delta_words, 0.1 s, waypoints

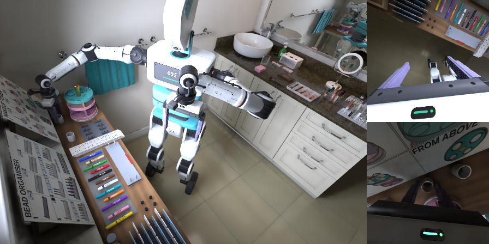R -673 926 943, 0 100 0, -11 0 99, 54. L 54 608 588, 0 100 0, -92 0 39, 128. Base. Camera 961, 7 68 73, 99 -10 0

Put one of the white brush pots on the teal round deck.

R right 0 close 48 B500500500
